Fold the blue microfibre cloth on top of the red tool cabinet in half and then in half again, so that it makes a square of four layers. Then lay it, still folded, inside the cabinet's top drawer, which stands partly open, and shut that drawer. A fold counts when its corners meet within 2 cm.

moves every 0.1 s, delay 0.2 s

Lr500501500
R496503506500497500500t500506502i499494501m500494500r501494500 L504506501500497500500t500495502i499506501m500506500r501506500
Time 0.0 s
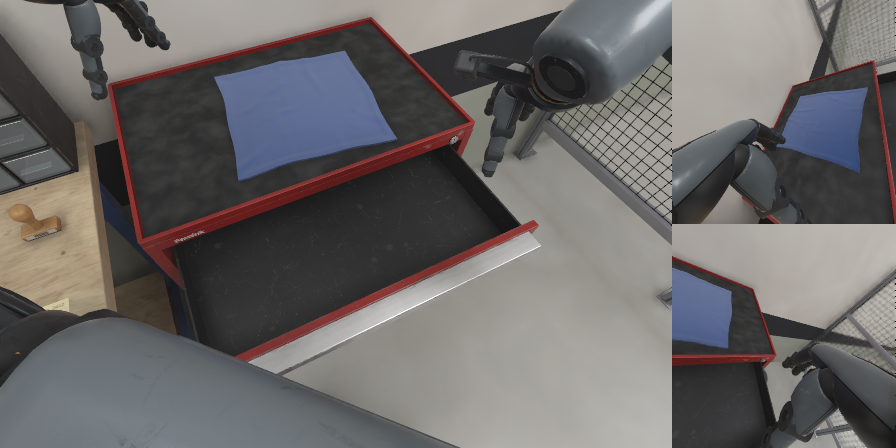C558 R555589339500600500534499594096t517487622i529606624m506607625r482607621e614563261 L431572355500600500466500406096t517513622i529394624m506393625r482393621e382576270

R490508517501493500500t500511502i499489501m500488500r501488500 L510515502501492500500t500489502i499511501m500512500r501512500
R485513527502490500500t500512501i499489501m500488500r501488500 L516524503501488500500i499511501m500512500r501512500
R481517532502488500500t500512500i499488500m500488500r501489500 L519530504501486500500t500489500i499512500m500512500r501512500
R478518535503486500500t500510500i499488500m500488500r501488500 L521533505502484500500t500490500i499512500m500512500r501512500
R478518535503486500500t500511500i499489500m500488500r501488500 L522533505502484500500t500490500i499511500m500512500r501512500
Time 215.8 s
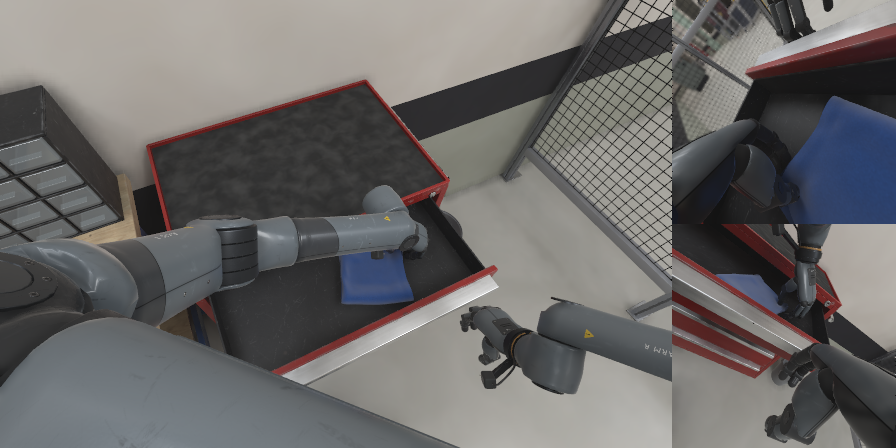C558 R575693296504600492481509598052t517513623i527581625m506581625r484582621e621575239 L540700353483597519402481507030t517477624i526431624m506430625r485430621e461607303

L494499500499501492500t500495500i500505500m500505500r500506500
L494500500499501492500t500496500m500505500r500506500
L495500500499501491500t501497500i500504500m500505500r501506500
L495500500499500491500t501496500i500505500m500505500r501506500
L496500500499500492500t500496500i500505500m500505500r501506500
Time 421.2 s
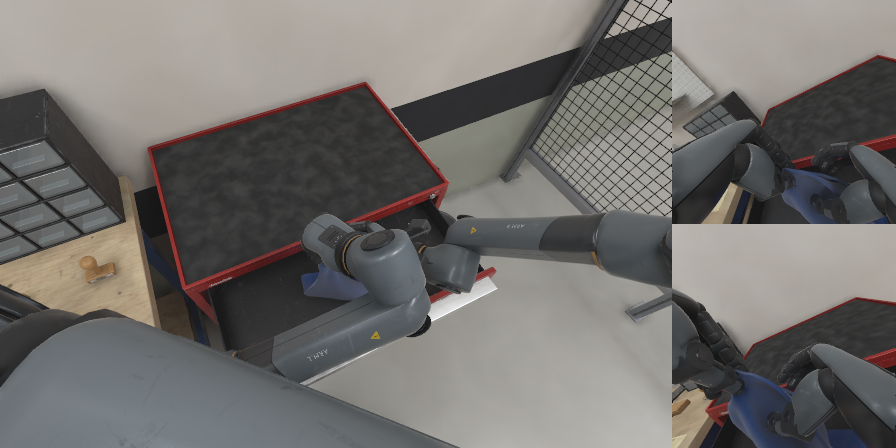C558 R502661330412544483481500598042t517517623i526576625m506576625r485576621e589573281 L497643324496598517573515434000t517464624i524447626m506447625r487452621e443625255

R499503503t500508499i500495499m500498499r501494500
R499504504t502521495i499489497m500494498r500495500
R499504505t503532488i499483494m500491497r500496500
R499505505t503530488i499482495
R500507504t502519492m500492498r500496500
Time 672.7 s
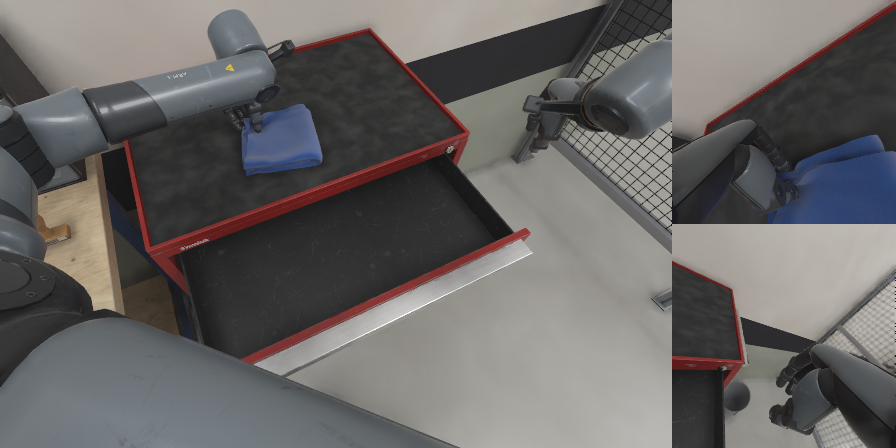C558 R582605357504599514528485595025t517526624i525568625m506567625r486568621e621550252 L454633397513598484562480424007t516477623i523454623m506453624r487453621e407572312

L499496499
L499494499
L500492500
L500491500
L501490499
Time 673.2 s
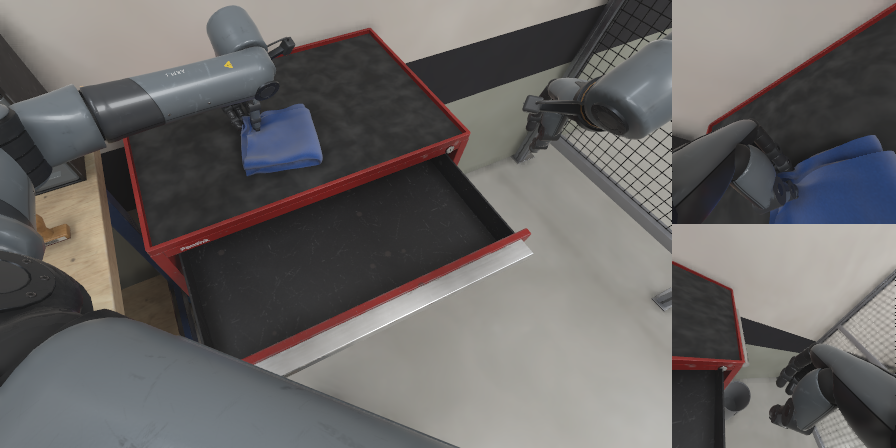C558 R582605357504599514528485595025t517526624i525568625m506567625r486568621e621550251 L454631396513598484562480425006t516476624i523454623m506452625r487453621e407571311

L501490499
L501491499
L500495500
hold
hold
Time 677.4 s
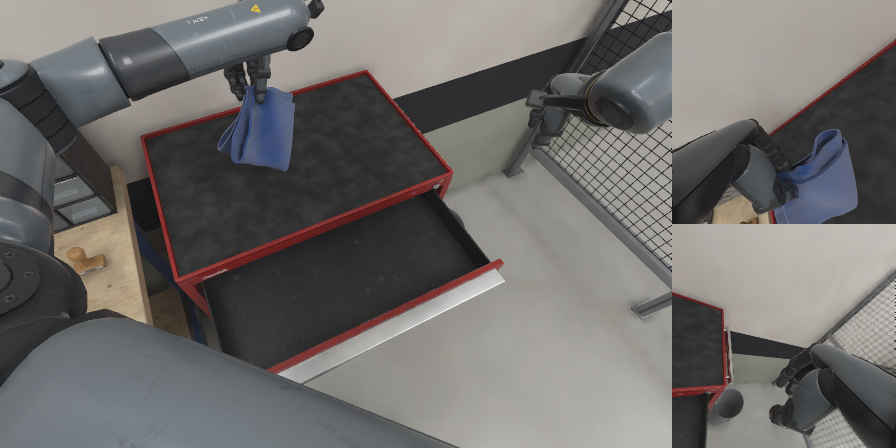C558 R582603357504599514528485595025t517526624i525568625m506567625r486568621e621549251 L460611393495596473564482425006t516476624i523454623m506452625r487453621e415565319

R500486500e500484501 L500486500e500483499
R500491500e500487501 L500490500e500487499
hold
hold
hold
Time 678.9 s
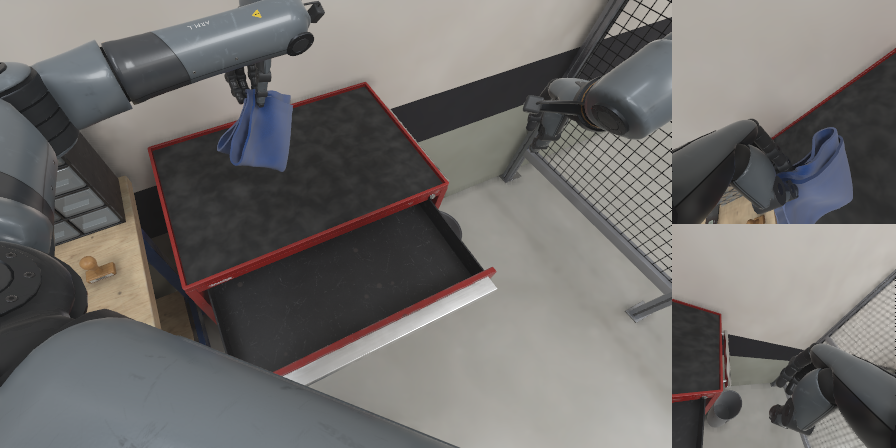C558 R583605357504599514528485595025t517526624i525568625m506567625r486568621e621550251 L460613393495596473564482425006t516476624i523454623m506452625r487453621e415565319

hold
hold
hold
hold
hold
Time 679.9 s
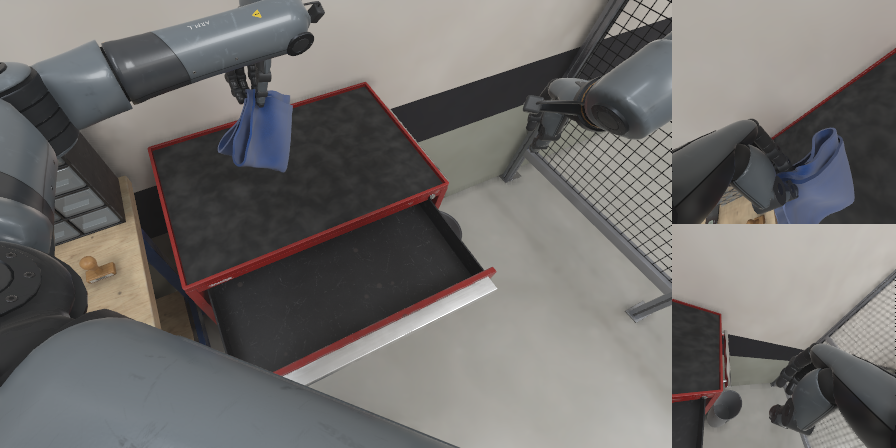C558 R583605357504599514528485595025t517526624i525568625m506567625r486568621e621550251 L460613393495596473564482425006t516476624i523454623m506452625r487453621e415565319

hold
hold
hold
L505500491500504500500
L511500481500507500500
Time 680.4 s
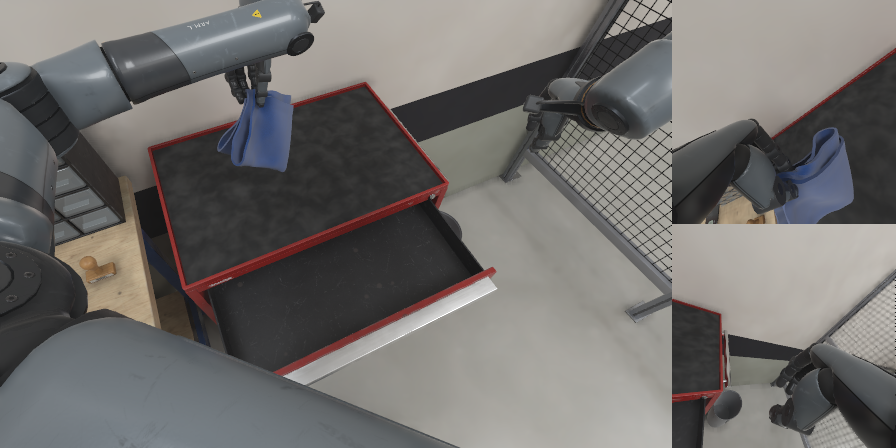C558 R582605357504599514528485595025t517526624i525568625m506567625r486568621e621550251 L460613393495596473564482425006t516476624i523454623m506452625r487453621e415565319

L516499472500510501500
L519499467499513501500
L521501469499516501500
L520502474499518500500
L518503478499519500500
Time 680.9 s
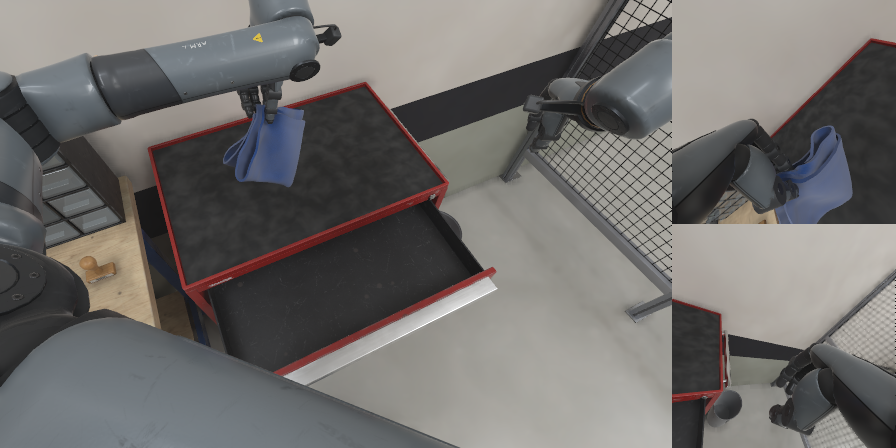C558 R583605357504599514528485595025t517526624i525568625m506567625r486568621e621550251 L467613380489596475549483415006t516475624i523453624m506452625r487453621e411566316

L517504481498519500500
L517505482498519500500
L517505483499519500500e497498498
L517505482499519500500e497498498
L517504481499519500500e497499498
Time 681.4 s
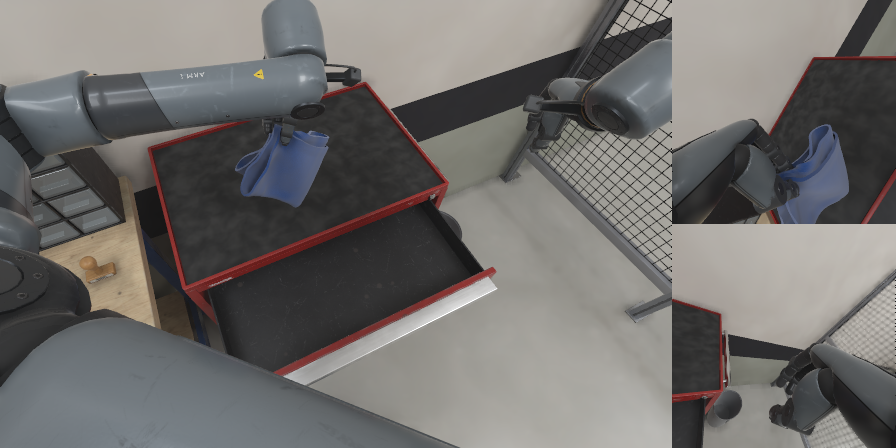C558 R583605357504599514528485595025t517526624i525568625m506567625r486568621e621550251 L477616369480596479516482403006t518475624i523453624m506452625r487453621e408566314

L516505481499519500500
L514505482499518500500
L512505482500518500500
L511505481500519500500
L510505481499519500500
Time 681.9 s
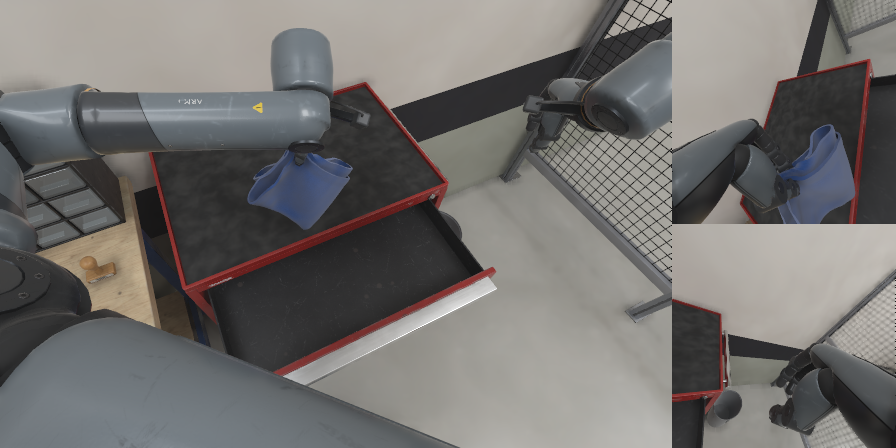C558 R582605357504599514528485595025t517526624i525568625m506567625r486568621e621550251 L485618360473595486482481404006t518474624i524452624m506452625r487453621e406566313

L509505481499519501500
L509505480500519501500
L509505481500519500500
L508505481499519500500
L508505481499519500500
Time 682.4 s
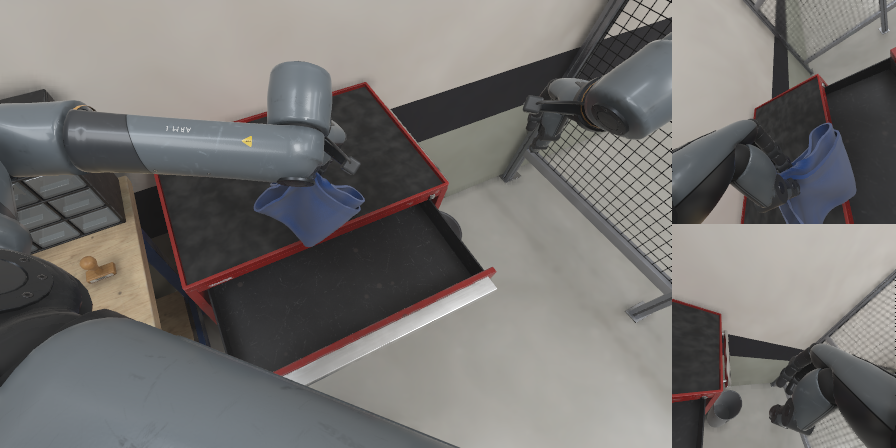C558 R583605357504599514528485595025t517526624i525568625m506567625r486568621e621550251 L490621349468595497449480416005t519474624i524452624m506453625r487453621e404566311

L508506481499518500500
L507508480500519500500
L506514475500519500500e495500495
L506521469500519499500e494503493
L504525467500518499500
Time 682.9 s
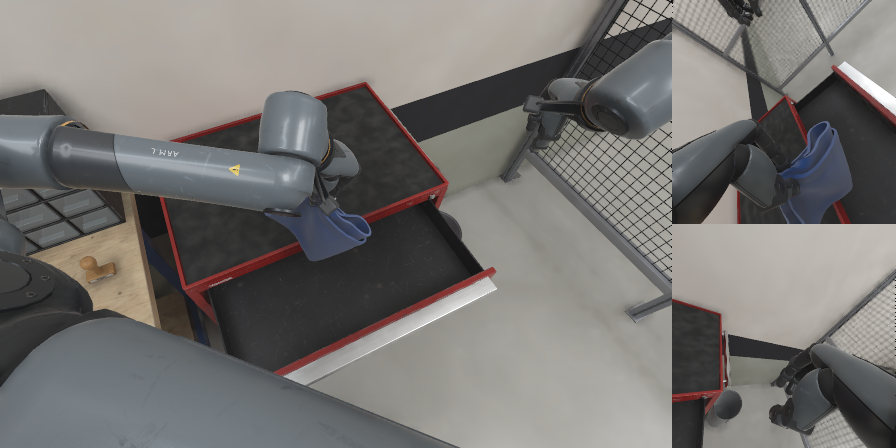C558 R583605357504599514528485595025t517526624i525568625m506567625r486568621e621550251 L494625339469595509423480440005t520474623i524452624m506453625r487453621e401566308

L502527468500517499500
L498529473500513499500
L494529478500508499500
L491527484500504499500
L490524489500502499500
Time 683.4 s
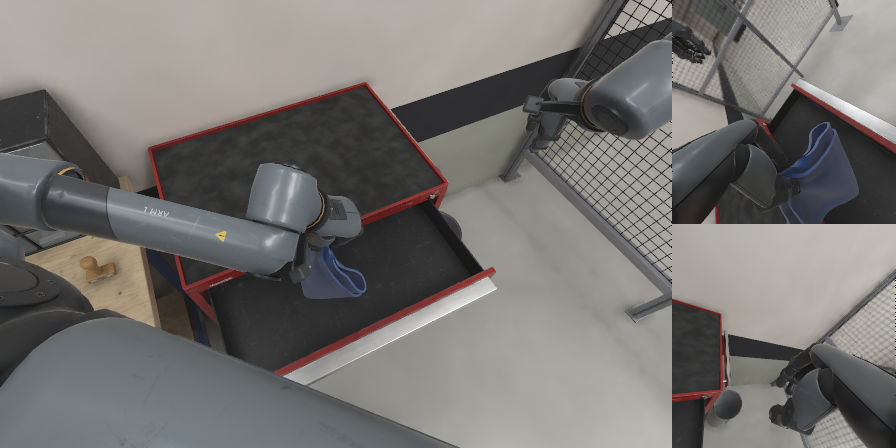C558 R583605357504599514528485595025t517526624i525568625m506567625r486568621e621550251 L495640324473595518408481465005t520473623i524451624m506453625r487453621e398571303

L491520492
L493516493500500499500
L496509496
hold
hold
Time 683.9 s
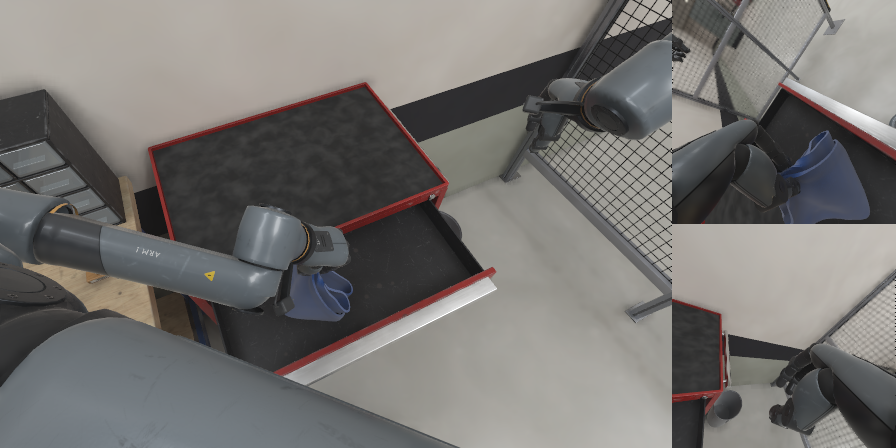C558 R583605357504599514528485595025t517526624i525568625m506567625r486568621e621550251 L491651318475595519407483467005t520473623i524451624m506453625r487453621e395575297

hold
hold
hold
hold
hold
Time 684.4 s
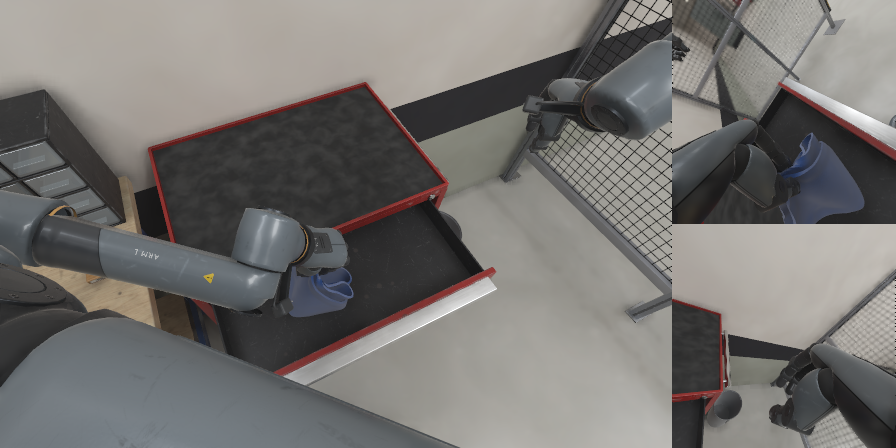C558 R582605357504599514528485595025t517526624i525568625m506567625r486568621e621550251 L491651318476595519407483467005t520473623i524451624m506453625r487453621e394575297

hold
hold
hold
hold
hold
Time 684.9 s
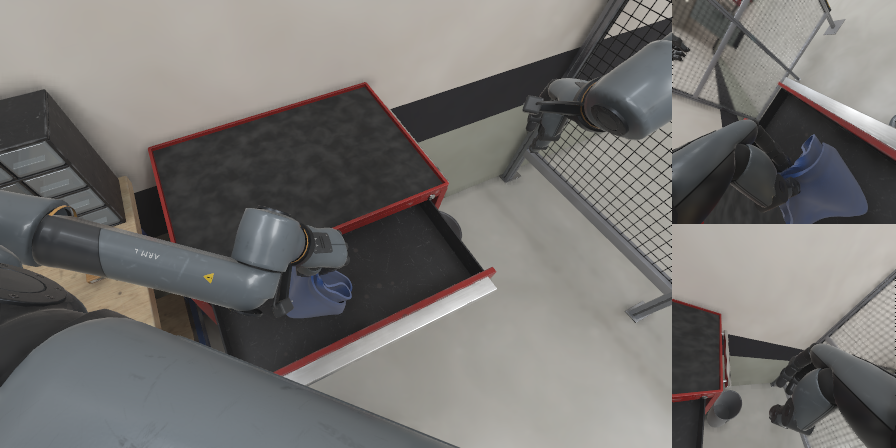C558 R583605357504599514528485595025t517526624i525568625m506567625r486568621e621550251 L491651318476595519407483467005t520473623i524451624m506453625r487453621e394575297

hold
hold
hold
hold
hold
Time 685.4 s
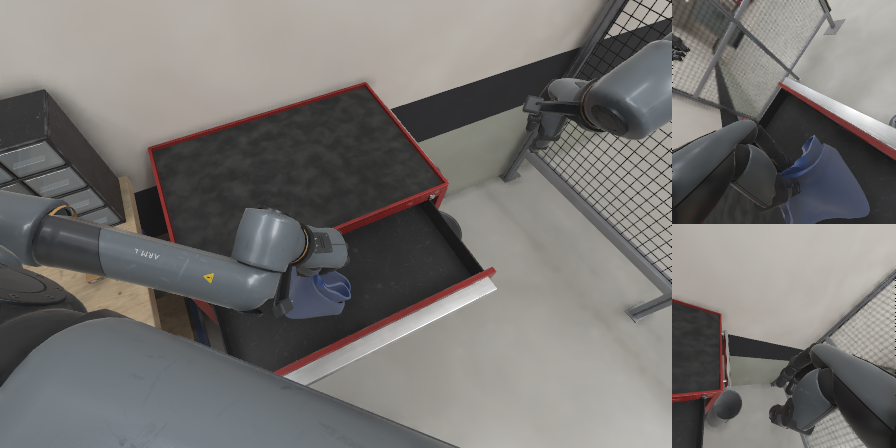C558 R583605357504599514528485595025t517526624i525568625m506567625r486568621e621550251 L491651318476595519407483467005t520473623i524451624m506453625r487453621e394575297

hold
hold
hold
hold
hold
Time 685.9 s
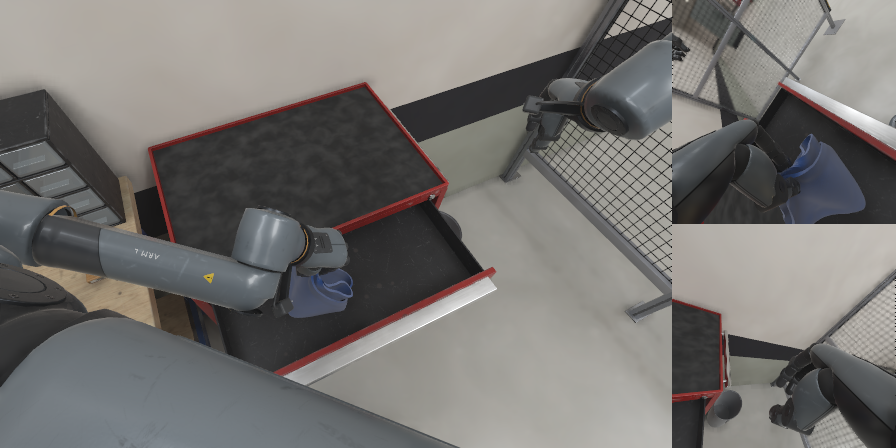C558 R583605357504599514528485595025t517526624i525568625m506567625r486568621e621550251 L491651318476595519407483467005t520473623i524451624m506453625r487453621e394575297

hold
hold
hold
hold
hold
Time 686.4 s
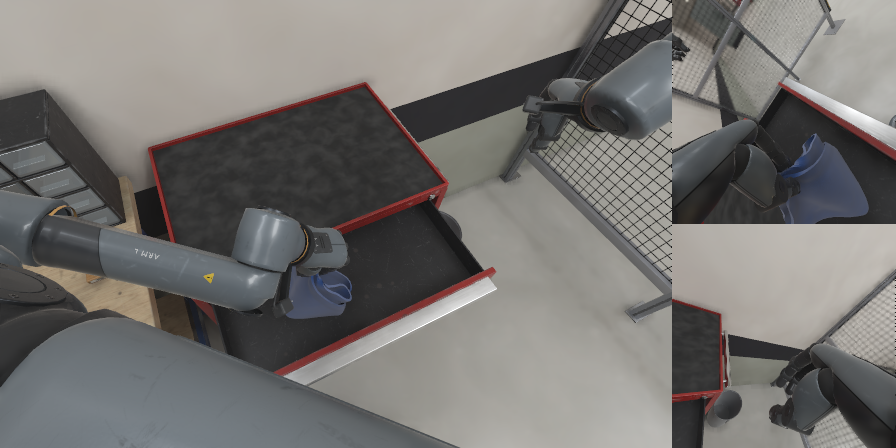C558 R583605357504599514528485595025t517526624i525568625m506567625r486568621e621550251 L491651318476595519407483467005t520473623i524451624m506453625r487453621e394575297

hold
hold
hold
hold
hold
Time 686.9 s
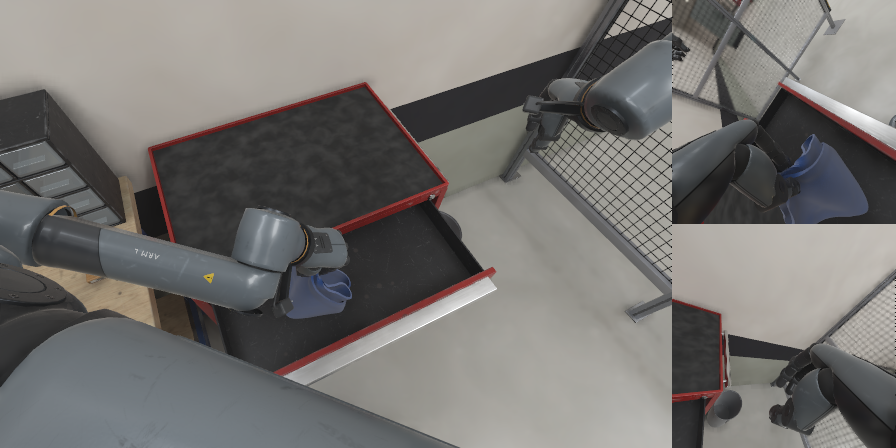C558 R583605357504599514528485595025t517526624i525568625m506567625r486568621e621550251 L491651318476595519407483467005t520473623i524451624m506453625r487453621e394575297

hold
hold
hold
hold
hold
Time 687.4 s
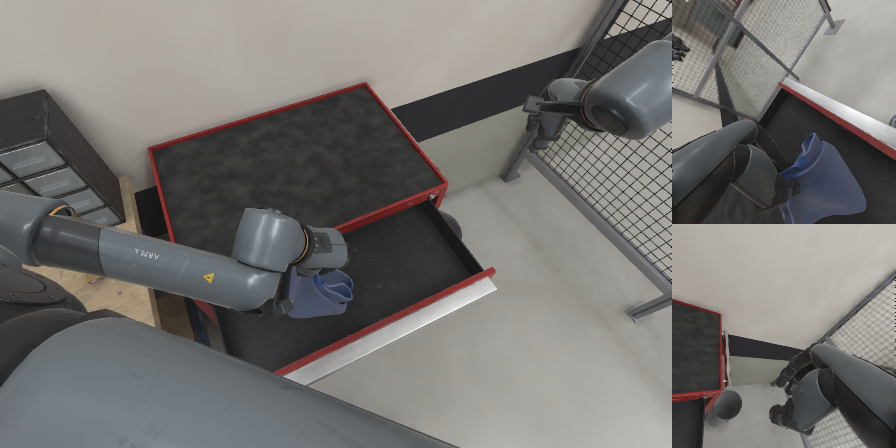C558 R583605357504599514528485595025t517526624i525568625m506567625r486568621e621550251 L491651318476595519407483467005t520473623i524451624m506453625r487453621e394575297

hold
hold
hold
hold
Re499494501
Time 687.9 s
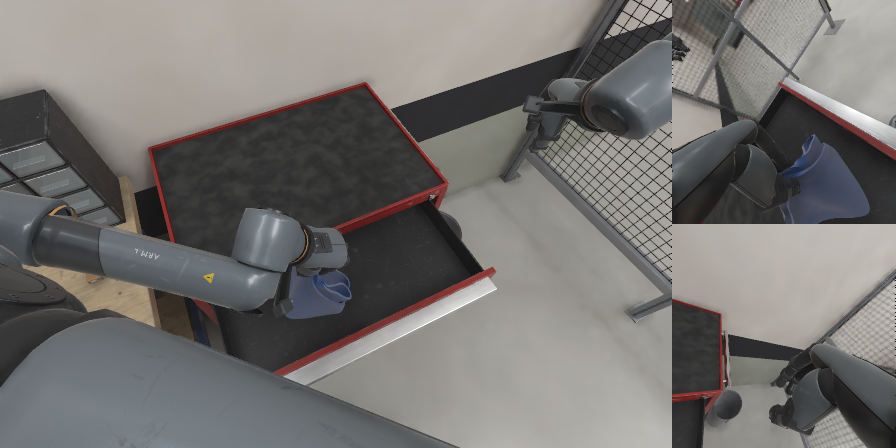C558 R583605357504599514528485595025t517526624i525568625m506567625r486568621e621550251 L491651318476595519407483467005t520473623i524451624m506453625r487453621e394575297

Re498484504
Re497475504
Re495471505
Re494473505
Re493475505
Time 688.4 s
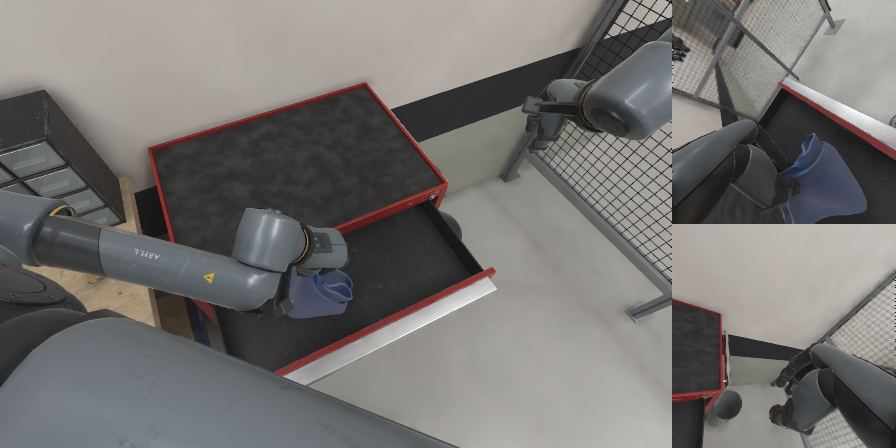C558 R582605357504599514528485595025t517526624i525568625m506567625r486568621e620544252 L491652318475595519407483467005t520473623i524451624m506453625r487453621e394575297

Re492474505
Re490474507
Re489474506
Re487475507
Re486475507
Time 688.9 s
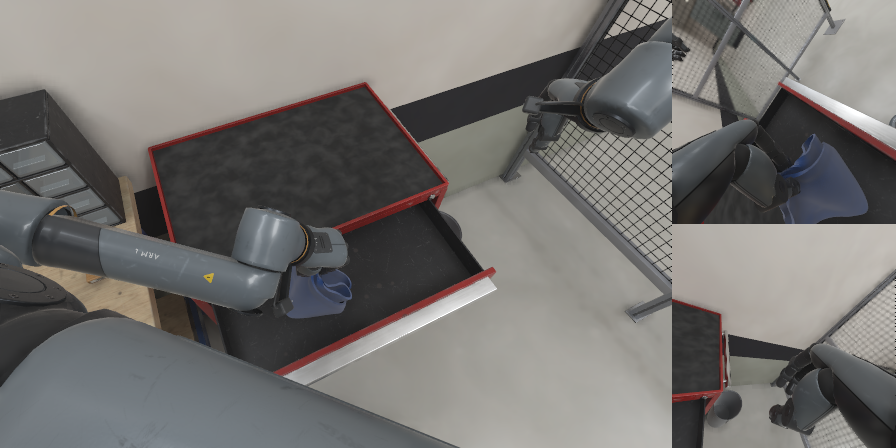C558 R582605357504599514528485595025t517526624i525568625m506567625r486568621e616529255 L491651319475595519407483467005t520473623i524451624m506453625r487453621e394575297

R500501499500499500500t500497500i500502500m500503500r500502500e487478506
R498508496501493500500t500492500i501508500m500508500r499508500e496491500
R496514493502486501500t500487500i501513500m500513500r499511500e505503494
R497517491502483502500r499511500e508508492
R497518491502483502500e507508494
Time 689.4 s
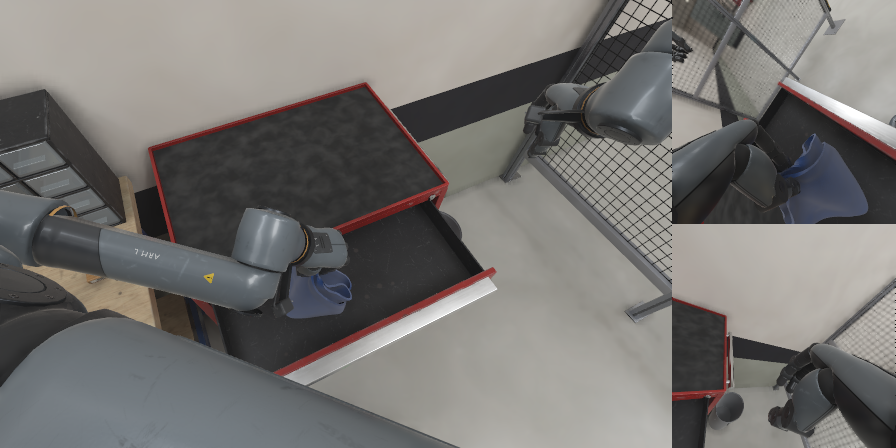C558 R582607356503599515521484597034t517522624i526572625m506572625r485572621e611518257 L491652318476595519407483467005t520473623i524451624m506453625r487453621e395575297

R496518491503483502500e505507496
R494518492503482502500
R493519493503483502500e487489514
R495517494503484501500e468473528
R497515493503483501500e469480528
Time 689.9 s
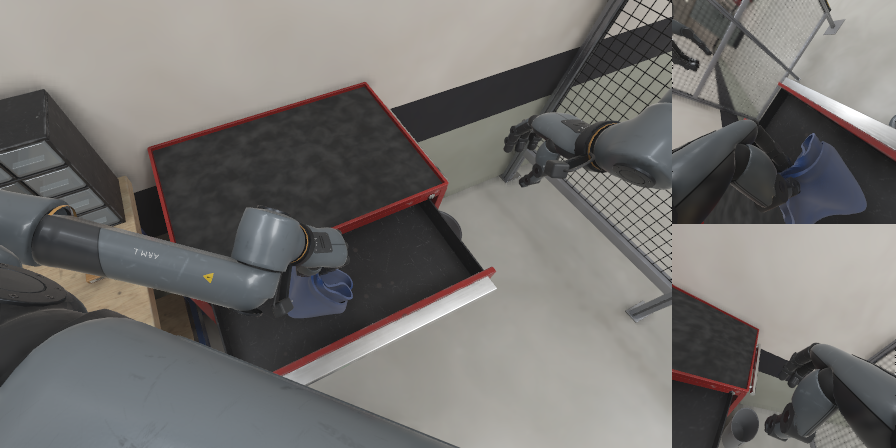C558 R579617352494598519489480597051t517513624i527581625m506581625r484581621e613521255 L491651319475595519407483467005t520473623i524451624m506453625r487453621e394575297

R498514494503483501500e485498517
R495518492502483502500e497511511
R497519491502483502500e502515508
R497518491502483501500e504517506
R496517492502483501500e505519505
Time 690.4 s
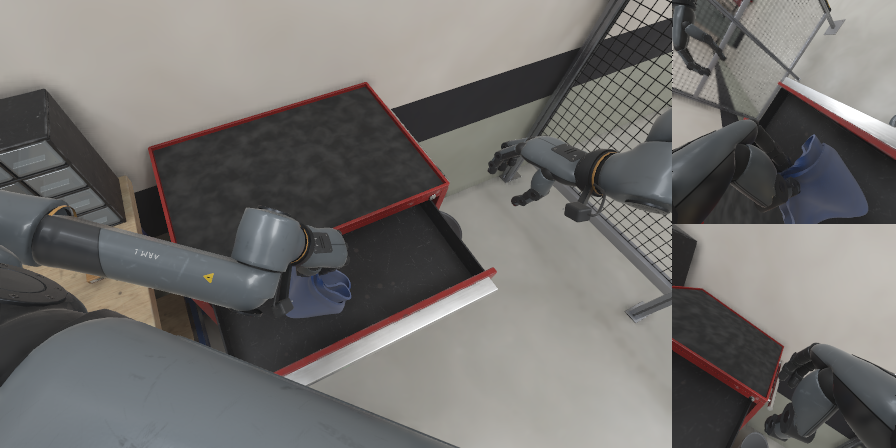C558 R576626348485597521459475588051t517513624i527581625m506581625r484581621e604517266 L491651318476595519407483467005t520473623i524451624m506453625r487453621e395575297

R494517493503483502500e505521505
R494517494503483502500e505522505
R495518493502483501500e504522505
R496517492502484501500e501521507
R496517492503483502500e496521511
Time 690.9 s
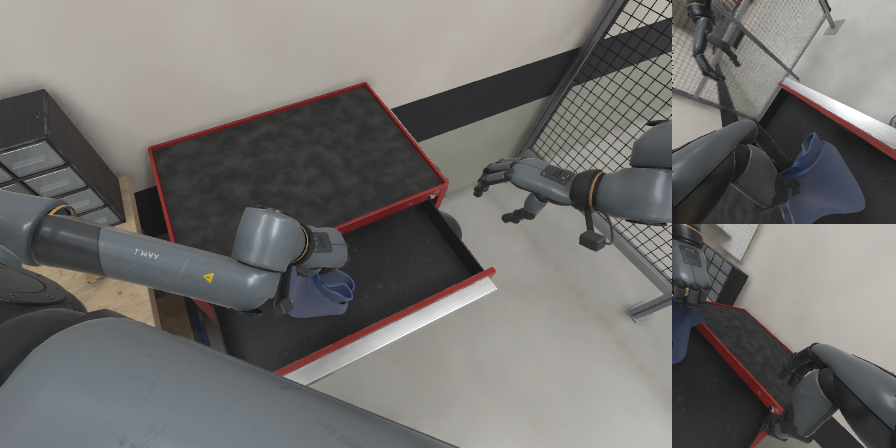C558 R574636344476595519434470568051t517513624i527581625m506581625r484581621e606527269 L491651318476595519407483467005t520473623i524451624m506453625r487453621e395575297

R496517493503483502500e495522511
R495518493502484501500
R495518493502484501500
R495517493503483501500
R496515494503485501500
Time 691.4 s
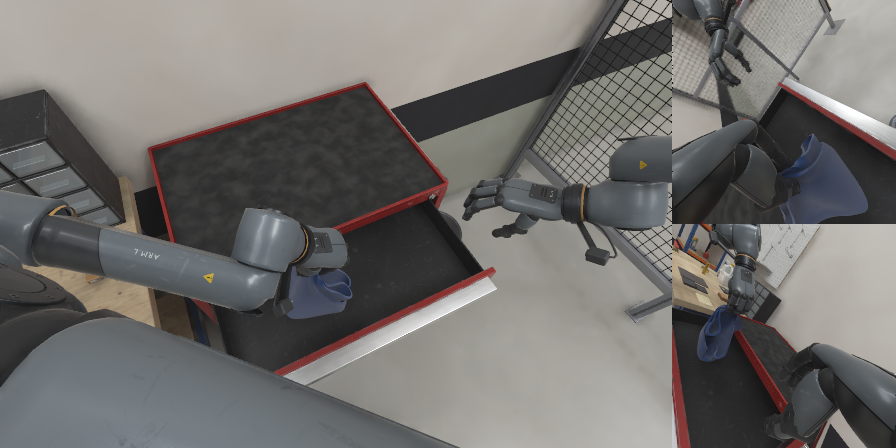C558 R571646339468594514417465543051t517513624i527581625m506581625r484581621e604539274 L491651318476595519407483467005t520473623i524451624m506453625r487453621e394575297

R497509496501491501500
hold
hold
hold
hold
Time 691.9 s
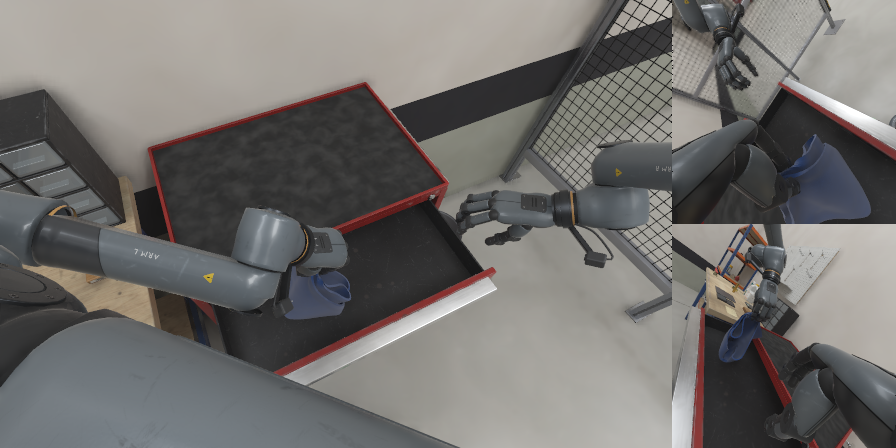C558 R569651337464593510411463526051t517513624i527581625m506581625r484581621e601548277 L491651318476595519407483467005t520473623i524451624m506453625r487453621e394575297

hold
hold
hold
hold
hold
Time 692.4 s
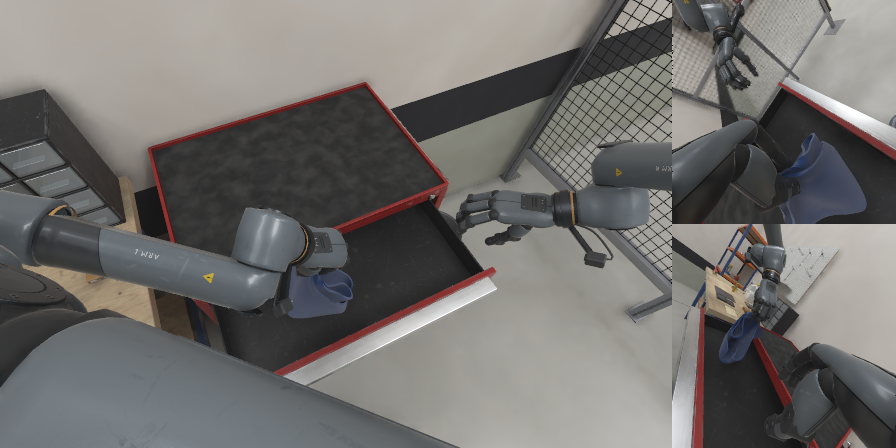C558 R569651337464593510411463526051t517513624i527581625m506581625r484581621e601547277 L491651318476595519407483467005t520473623i524451624m506453625r487453621e394575297

hold
hold
hold
hold
hold
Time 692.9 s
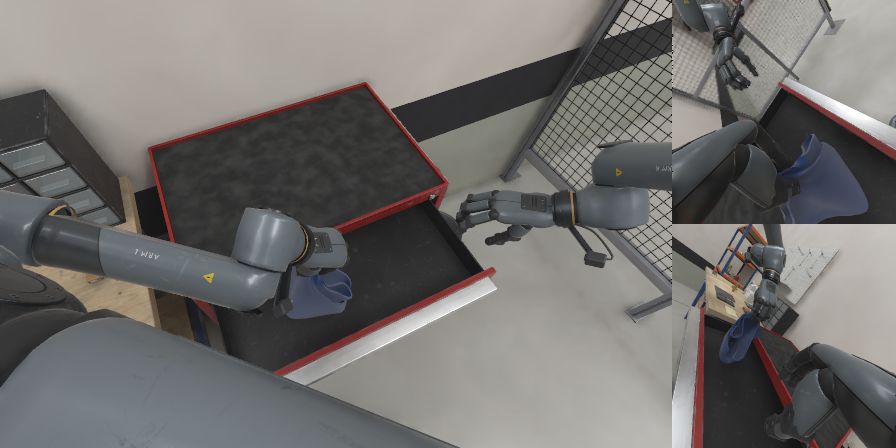C558 R569651337464593510411463526051t517513624i527581625m506581625r484581621e601547278 L491651318476595519407483467005t520473623i524451624m506453625r487453621e394575297

hold
hold
hold
hold
R499500500 L500498500
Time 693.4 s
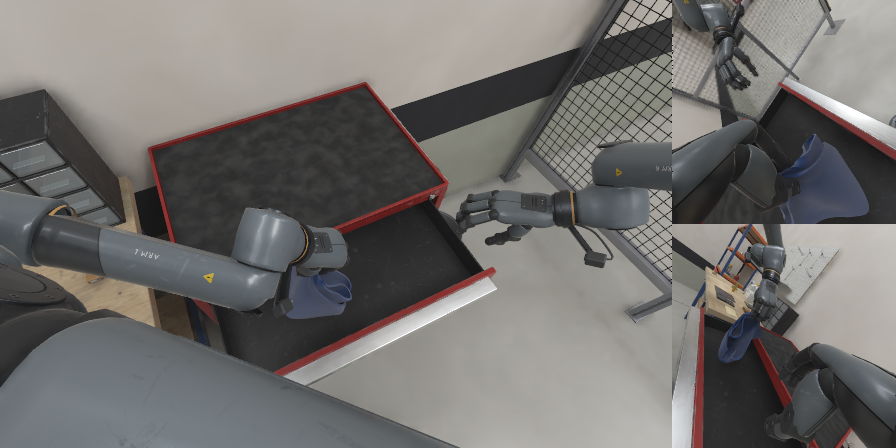C558 R569651337464593510411463526051t517513624i527581625m506581625r484581621e601547278 L491651318476595519407483467005t520473623i524451624m506453625r487453621e394575297

R492501500501500502500 L501490502500502500500
R485502501501500504500 L503481504500504500500
R485503500501500503500 L503482504500504500500
R489501501501500502500 L502487503500503500500
R491501500501500502500 L508489500500504500500e499513494
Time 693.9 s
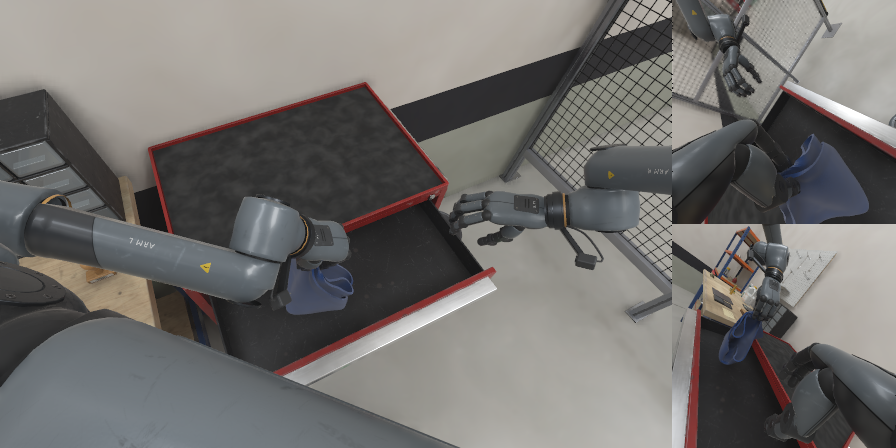C558 R565652337461591511412460526051t517513624i527581625m506581625r484581621e601549278 L492646320476595520406483470005t520473623i524451624m506453625r487453621e394572298

R491501500501500502500 L510489499500504500500e500548472
R490502499501500502500 L502488502e502570447
R487501499501500503500 L496484506501502500500e516580432
R484502499501500504500 L496482507501503501500e533574437
R484502500501500504500 L499483507500505501500e533548463
